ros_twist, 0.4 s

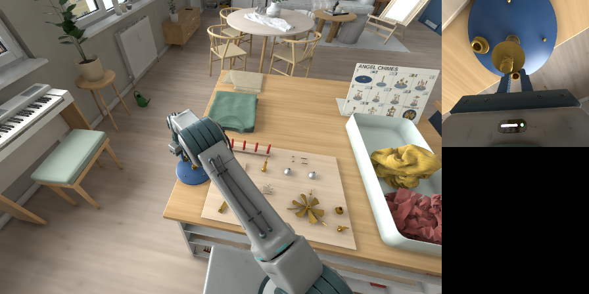R 560 437 42, -1 0 -100, -87 50 1, 20. Base. Head 10 48. Camera 1 164 783, 66 12 -74, 17 -99 0

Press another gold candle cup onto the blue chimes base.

twist: {linear: {x: 0.000, y: -0.001, z: -0.023}, angular: {x: 0.00, y: 0.00, z: 0.00}}
gripper: {position: 0.000}
cmd_vel: {linear: {x: 0.000, y: 0.000}, angular: {z: 0.000}}
head: {pan: 0.00, tilt: 0.00}
